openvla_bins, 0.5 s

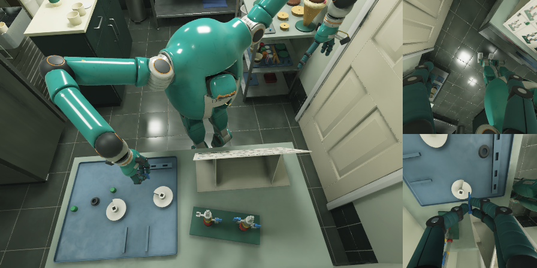R -214 149 779, 18 50 84, 3 -86 51, 1, tips 0 -10 145, 12 7 146, -12 10 147. L 453 -307 842, 3 52 86, -83 49 -26, 126, tips 0 75 145, 12 -74 147, -12 -74 147. Base. Camera 939, -3 -51 -86

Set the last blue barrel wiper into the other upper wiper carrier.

184 154 84 132 131 135 0 128 128 128 128 128 128 128 128 128 128 128 128 128 128 128 255 128 128 128 128 128 128 128 128 128 128 128 128
